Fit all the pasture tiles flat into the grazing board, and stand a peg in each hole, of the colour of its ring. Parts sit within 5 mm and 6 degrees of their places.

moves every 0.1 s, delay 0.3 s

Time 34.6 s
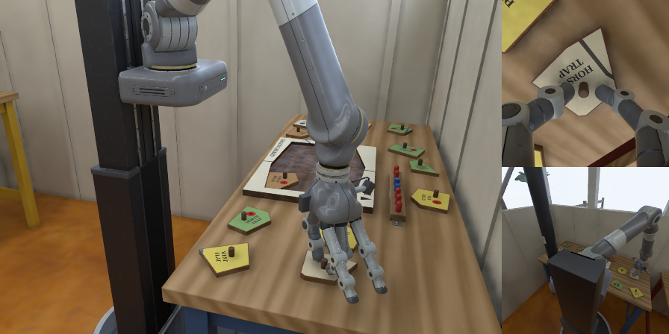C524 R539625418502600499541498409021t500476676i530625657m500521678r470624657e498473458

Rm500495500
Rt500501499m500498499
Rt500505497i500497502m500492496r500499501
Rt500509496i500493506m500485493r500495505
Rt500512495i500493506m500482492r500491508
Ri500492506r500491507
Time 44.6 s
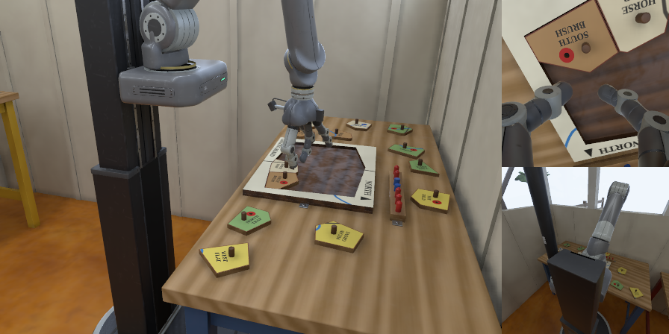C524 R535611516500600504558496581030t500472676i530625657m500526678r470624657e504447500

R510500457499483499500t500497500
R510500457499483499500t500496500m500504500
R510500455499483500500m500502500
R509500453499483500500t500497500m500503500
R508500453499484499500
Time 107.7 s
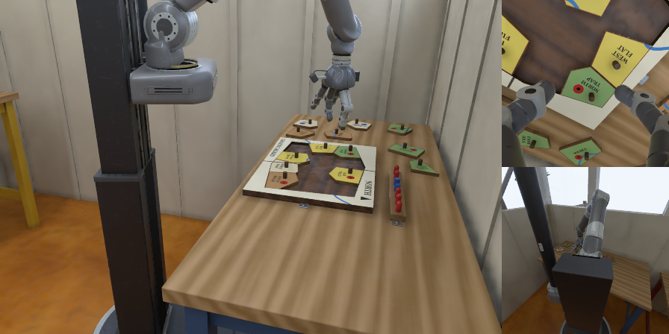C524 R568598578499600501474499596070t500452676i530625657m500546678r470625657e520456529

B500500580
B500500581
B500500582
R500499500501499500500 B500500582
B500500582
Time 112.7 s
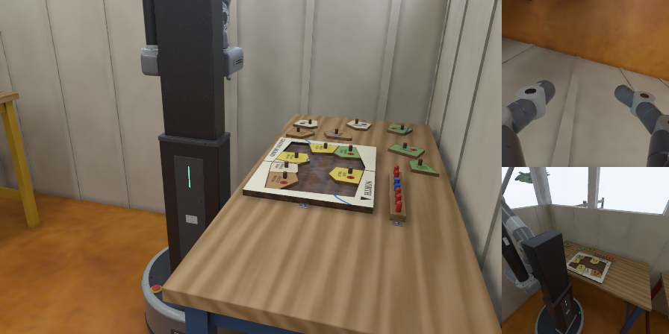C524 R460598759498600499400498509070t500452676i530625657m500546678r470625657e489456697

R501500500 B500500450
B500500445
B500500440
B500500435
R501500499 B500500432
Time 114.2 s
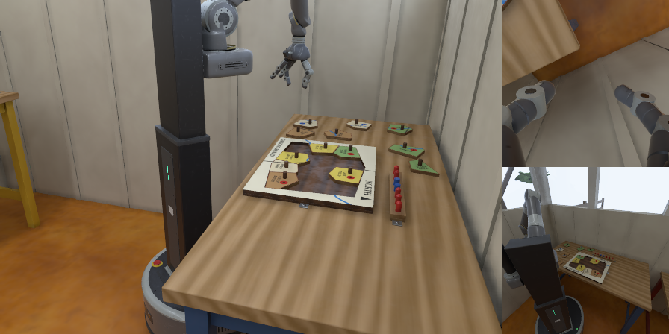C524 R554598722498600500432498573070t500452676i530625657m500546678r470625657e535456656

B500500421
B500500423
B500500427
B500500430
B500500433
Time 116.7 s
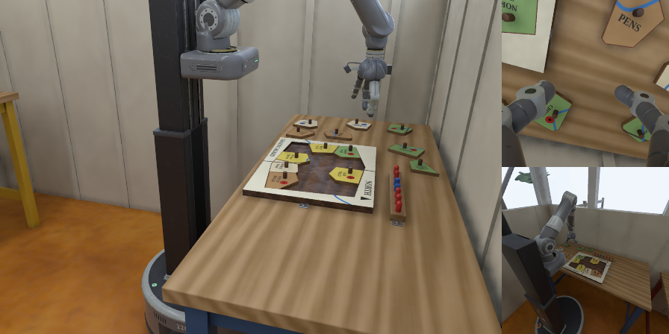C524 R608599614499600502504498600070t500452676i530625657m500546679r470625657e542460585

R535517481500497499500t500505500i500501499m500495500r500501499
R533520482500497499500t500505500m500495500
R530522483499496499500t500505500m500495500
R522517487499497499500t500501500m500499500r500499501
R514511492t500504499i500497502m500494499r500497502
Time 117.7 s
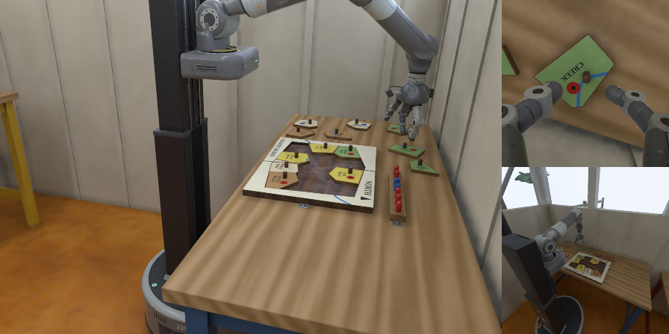C524 R638615596498600502493498600048t500462676i530623658m500533678r470623658e559490581

R499504500
R500508500t500503500m500498500
R500511501t500502500i500499501m500496500r500499501
R500511501t500502500i500499500m500498500r500499500
R500510501t500504500m500496500
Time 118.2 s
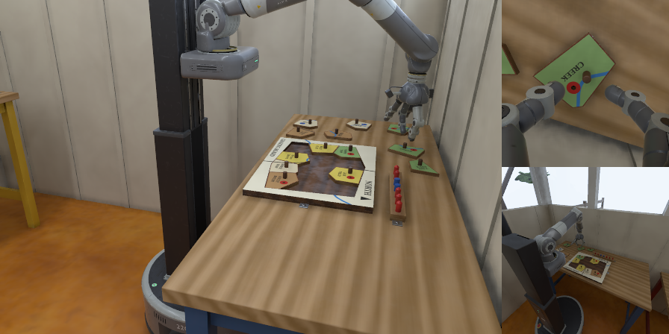C524 R638616596499600502493498600047t500464675i530625657m500534678r470625657e558490580

R500509501i500501499m500496500r500501499
R500508501t500504500
R500507500t500504500m500496500
R500505500t500504500m500496500
R500505500t500504500m500496500
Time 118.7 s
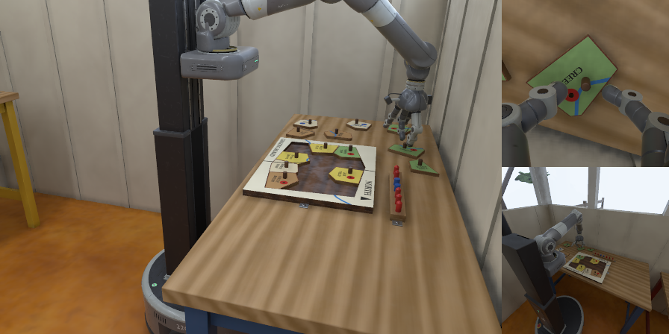C524 R638621596499600502493498600038t500468675i530620661m500529678r470620661e560494581

R500504500t500499500i500502498m500500501
R499502499t500503500i500501499m500495499r500501499
Ri500502498m500499500r500502498
Ri500501498m500495498r500501499
Ri500503497m500501501r500502498
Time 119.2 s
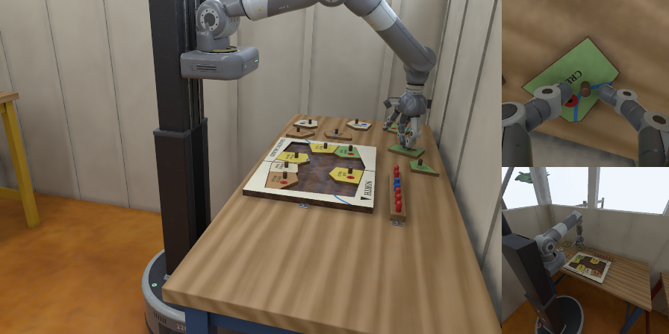C524 R638625596499600502493498600028t500472675i530623659m500524678r470623659e561496581

Rt500502499i500502498m500496499r500502498
Rt500503500i500504496m500499501r500503497
R500500500t500504501i500504496m500496501
Rt500503501m500497501
Rt500504500m500496500
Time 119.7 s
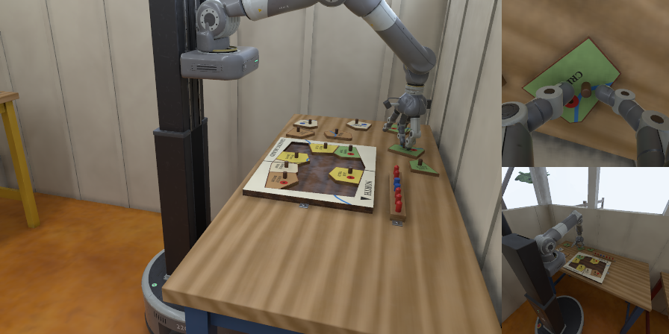C524 R638625596499600502493498600022t500475675i530620661m500521677r470621660e561496581

Rt500505500m500494500
Rt500505500
Rt500504500m500495500
Rt500501500m500498499
Rt500504498i500503497m500492496r500502498
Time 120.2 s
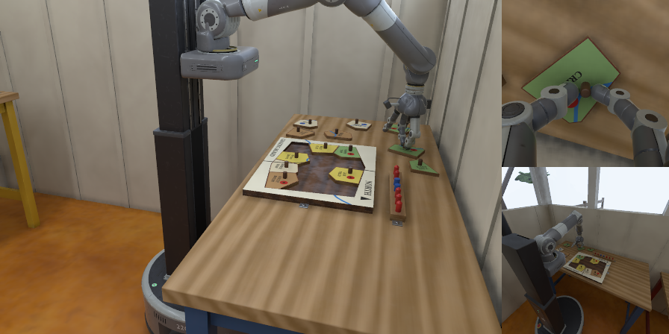C524 R638625596499600502493498600012t500480676i530620661m500516678r470621660e561496581

Rt500508496i500499500m500485493r500498501
Rt500511495i500496503m500482492r500494505
Ri500494504r500493505
Ri500496503r500494504
Ri500498502r500495503
Rr500492505
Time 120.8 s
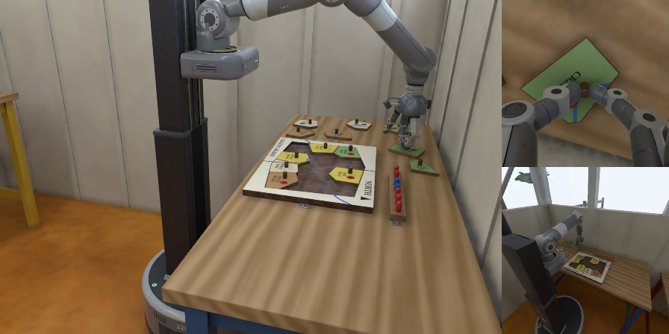C524 R638625596499600502493498600007t500483675i530613666m500513677r470615665e561496581

R500498500i500500499r500492505
R500489500i500499500r500492505
R498479501i500497502
R489472500500503499500i500493504r500497502
R479470499500506500500
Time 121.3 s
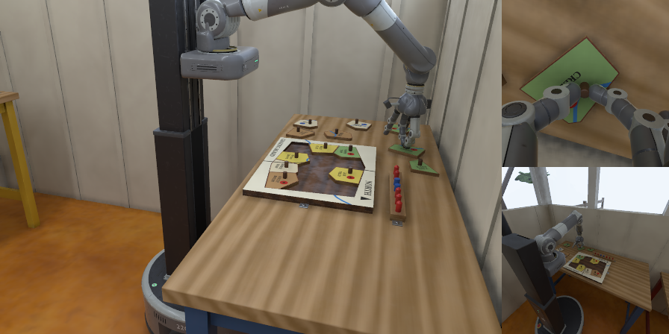C524 R638624596499600502493498600007t500483675i530608670m500513677r470605672e561496581

R468478499501509500500i500496502r500499500e480466490
R459489500501512500500i500497501r500500499e479469490
R455496499501514501500i500497501e480470494
R455498498501516501500i500496502r500497501e482473497
R457499498501516501500i500496502r500495502e483475498
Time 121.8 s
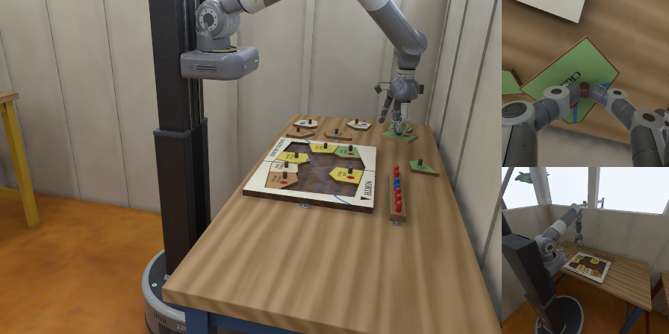C524 R627611596500600502504498600007t500483675i530601674m500513677r470600674e553480578

R458500497500516501500e483478500
R458500498500516501500e484479503
R459500500501516501500
R460499499501517500500
R458500497500517500500
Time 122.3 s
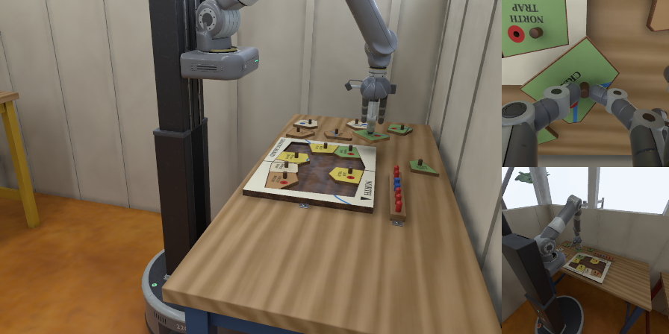C524 R603611595501600503534497594007t500483675i530596676m500513677r470596676e543465577

R458500497500516501500
R458500498501515501500
R456500497501516500500
R454500496500516500500
R455500498500515501500
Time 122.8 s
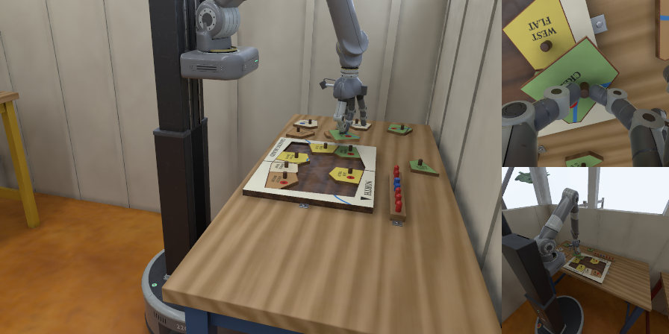C524 R581611594502600503562496578007t500483675i530596676m500513677r470596676e534454581

R456502500500514501500
R457507499500512501500
R460512499500510500500
R474516499500507500500
R489516499
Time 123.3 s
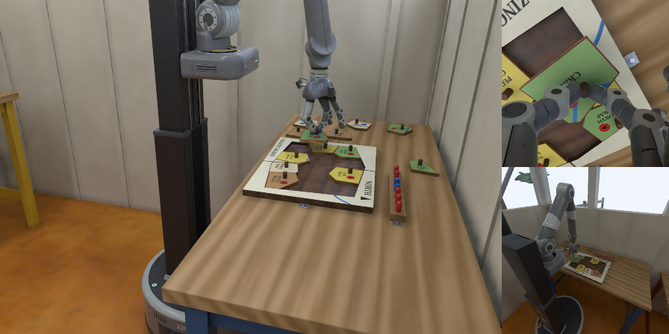C524 R556611593504600503582495557007t500483675i530596676m500513677r470596676e527446586

R497510499500501501500
R499503500
hold
hold
R501501501499500500500
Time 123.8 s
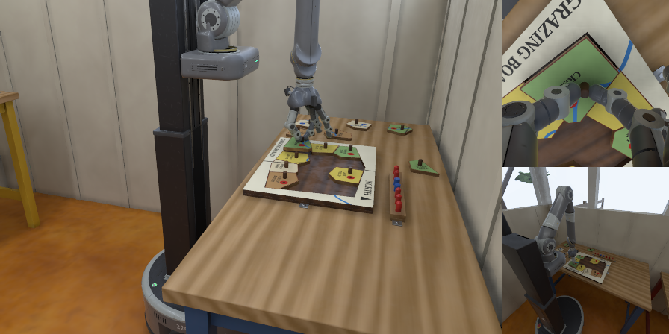C524 R547618592504600503587495549007t500483675i530596676m500513677r470596676e533449591

R501502502498501501500
hold
R500501501
R500501500
hold
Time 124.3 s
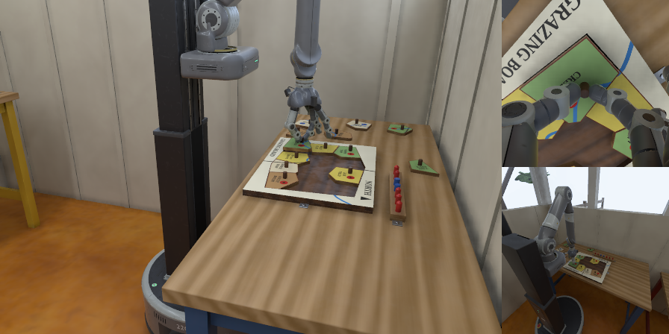C524 R547619593503600502587497548007t500483675i530596676m500513677r470596676e535450593

hold
hold
hold
R500500499
R500501499
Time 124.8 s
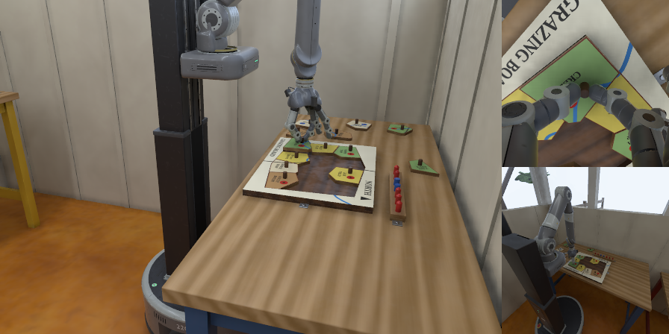C524 R547619593503600502587497548007t500483675i530596676m500513677r470596676e535450594

R500502500
hold
R500501501
R500502501
R500502500
R500502500
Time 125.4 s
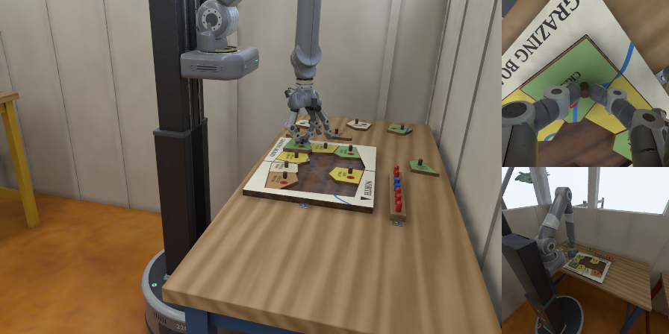C524 R547620593503600502587497548007t500483675i530596676m500513677r470596676e536451594

R500502500
R501502500
R501502500
R500502500
R499502500
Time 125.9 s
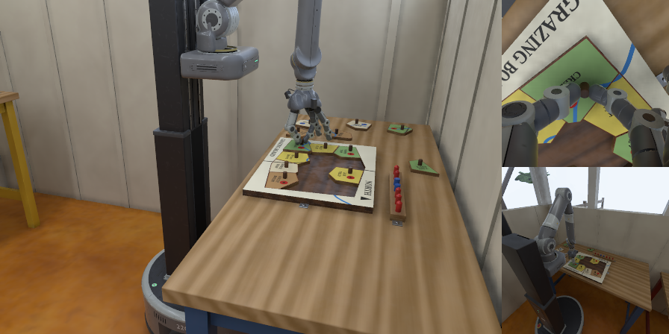C524 R547621593503600502587497548007t500483675i530596676m500513677r470596676e538452595

hold
R500501500
R500502500
hold
R499501500
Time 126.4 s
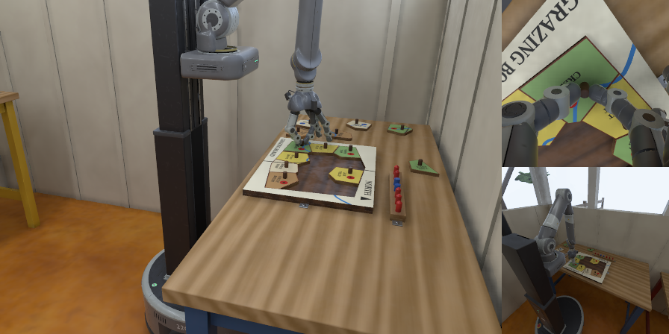C524 R547622593503600502587497548007t500483675i530596676m500513677r470596676e539453595

R500501500
hold
R500500500
hold
hold
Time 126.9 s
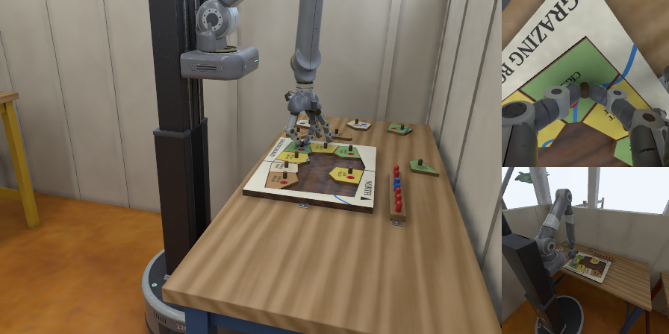C524 R547623593503600502587497548007t500483675i530595676m500514678r470596676e540454595

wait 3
Rt500506498i500499500m500490497
Rt500501500i500499500m500498500
Rt500499500i500501500m500501500
Rt500497500i500501500m500502500
Rm500502499
hold
hold
Ri500511494m500503500r500511494
Rt500496500i500517490m500506500r500517491
R500499500i500520487m500506501r500517490
R500497500t500493501i500516489m500507501r500515490
R500497500i500513490r500513490
R500498500r500510492
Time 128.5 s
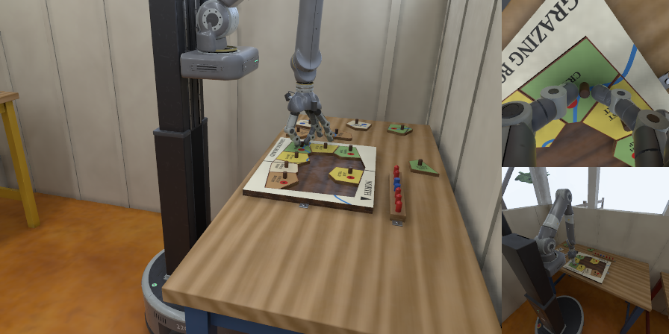C524 R547623593503600502587497548016t500479675i530604672m500518677r470604671e540454595

R500499500t500498500i500505496m500502500r500507495
hold
Ri500501499
hold
R501495500
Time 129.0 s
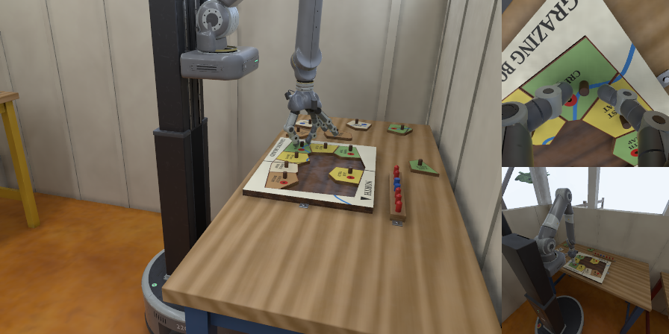C524 R547622593503600501587497548029t500473676i530623658m500525678r470623658e538453595

R501485499
R507477497500498500500
R523478490500495500500
R537484484500493500500
R544491482501491501500
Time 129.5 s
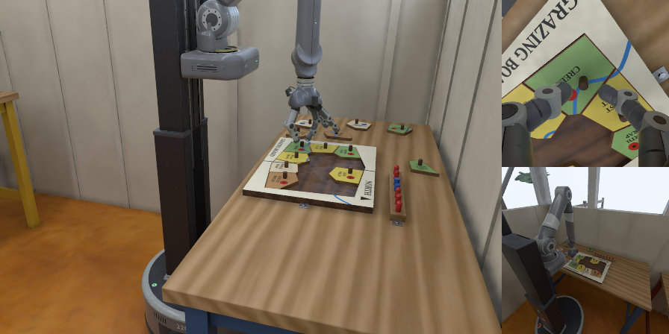C524 R548617593503600501587497549030t500472676i530624657m500526678r470625657e535450594

R545496482501490500500t500499500m500501500
R543499482500490500500
R543500482500489500500t500497500m500503500
R544500481500488500500
R544500481500488499500t500497500m500503500
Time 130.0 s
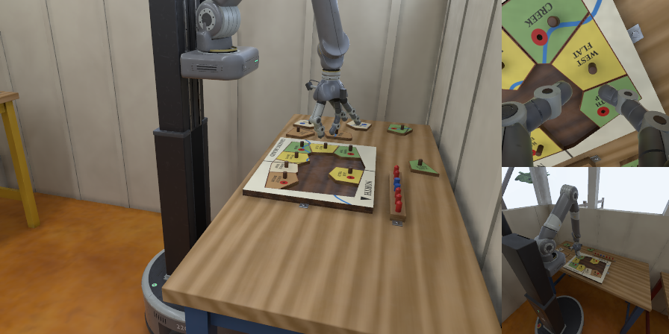C524 R569611584502600502578497562031t500472676i530624657m500526678r470625657e528449580

R544501482500488499500
R544501482500488500500t500497500m500503500
R543500482499488500500m500502500
R542500483499488499500t500497500m500503500
R542500483500489499500
